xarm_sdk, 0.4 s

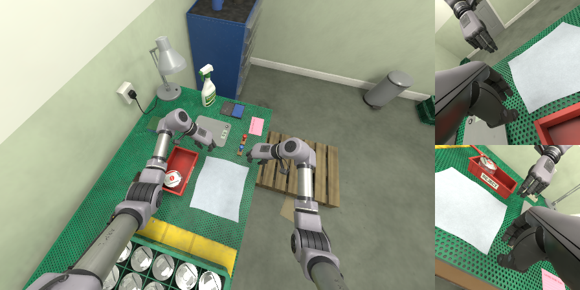R 511 -144 104, 1 0 -100, 25 97 1, 25, tips 15 27 125, 22 67 126, 5 67 125, -11 40 66, -27 38 59. L 556 107 103, 1 -1 -100, 11 99 -1, 25, tips 15 -27 125, 22 -66 125, 5 -67 125, -11 -40 66, -27 -38 59. Base. Head 6 63. Camera 222 7 824, 44 5 -89, 11 -99 0
right.set_servo_cartesian([511.0, -144.0, 103.7, 179.6, 0.3, 165.8])
right.set_gripper_position(220)
right.move_thumb(15.2, 27.0, 124.5)
right.move_index(22.3, 67.0, 125.6)
right.move_middle(5.0, 66.8, 125.4)
right.move_ring(-11.3, 40.1, 66.3)
right.move_little(-27.0, 37.6, 59.4)
left.set_servo_cartesian([555.8, 106.6, 103.0, -179.6, 0.4, 173.6])
left.set_gripper_position(218)
left.move_thumb(15.2, -26.9, 124.5)
left.move_index(22.2, -66.5, 125.2)
left.move_middle(5.0, -66.7, 125.3)
left.move_ring(-11.3, -40.3, 66.1)
left.move_little(-27.1, -37.8, 59.4)
base.move(0.0, 0.0, 0.0)
head.move(6.5, 63.5)

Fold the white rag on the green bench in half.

right.set_servo_cartesian([509.7, -140.9, 97.9, 180.0, 0.2, 165.8])
right.set_gripper_position(223)
right.move_thumb(15.3, 27.1, 124.5)
right.move_index(22.3, 66.6, 125.8)
right.move_middle(5.0, 66.9, 125.4)
right.move_ring(-11.3, 40.1, 66.6)
right.move_little(-26.9, 37.6, 59.4)
left.set_servo_cartesian([553.2, 105.2, 97.2, -180.0, 0.0, 173.8])
left.set_gripper_position(221)
left.move_thumb(15.3, -27.1, 124.5)
left.move_index(22.3, -66.3, 125.8)
left.move_middle(5.0, -66.8, 125.4)
left.move_ring(-11.2, -40.5, 66.1)
left.move_little(-27.0, -37.8, 59.3)
base.move(0.0, -0.1, 0.0)
